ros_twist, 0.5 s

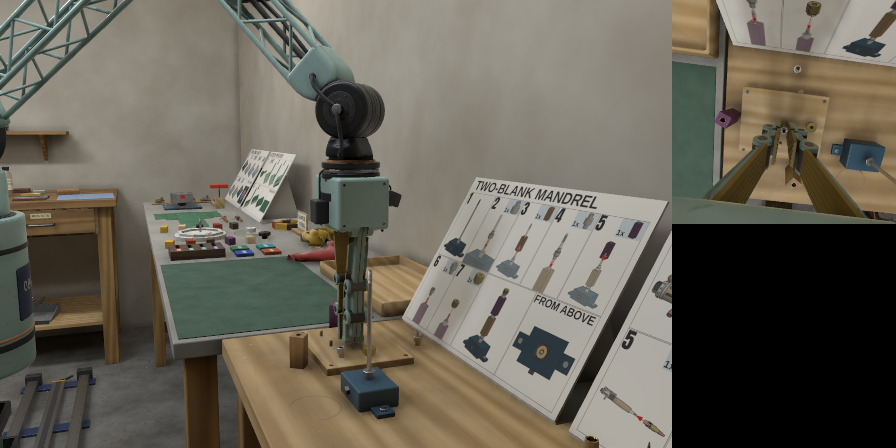R 703 -614 43, 0 0 -100, 0 -100 0, 13. Camera 394 -1458 346, 32 94 -15, 95 -32 0

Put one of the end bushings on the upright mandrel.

twist: {linear: {x: 0.000, y: -0.002, z: 0.075}, angular: {x: 0.00, y: 0.00, z: 0.00}}
gripper: {position: 0.006}
